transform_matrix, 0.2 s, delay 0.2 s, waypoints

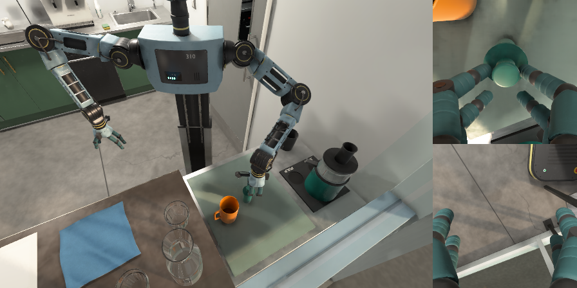R 169 -418 132, 0 0 -100, 0 100 0, 112, tips 19 -66 131, 19 66 131, -19 66 131, -19 -66 131. L 410 307 111, 0 0 -100, -100 5 0, 29, tips 19 22 131, 19 -23 131, -19 -23 131, -19 23 131. Base. Camera 894 133 965, -66 0 -75, -1 100 1
right matrix: -1.000 0.002 0.000 0.169 0.002 1.000 0.002 -0.418 0.000 0.002 -1.000 0.132; gripper: 0.112; thumb: 0.019 -0.066 0.131; index: 0.019 0.066 0.131; middle: -0.019 0.066 0.131; ring: -0.019 -0.066 0.131
left matrix: -0.047 -0.999 0.003 0.410 -0.999 0.047 0.003 0.307 -0.003 -0.003 -1.000 0.111; gripper: 0.029; thumb: 0.019 0.022 0.131; index: 0.019 -0.023 0.131; middle: -0.019 -0.023 0.131; ring: -0.019 0.023 0.131
base: 0.000 0.000 0.000

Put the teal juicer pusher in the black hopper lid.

right matrix: -1.000 0.002 0.001 0.169 0.002 1.000 0.001 -0.418 -0.001 0.001 -1.000 0.132
left matrix: -0.056 -0.998 -0.001 0.410 -0.998 0.056 0.010 0.307 -0.010 0.001 -1.000 0.111; gripper: 0.005; thumb: 0.019 0.007 0.127; index: 0.019 -0.001 0.124; middle: -0.019 -0.002 0.124; ring: -0.019 0.003 0.125
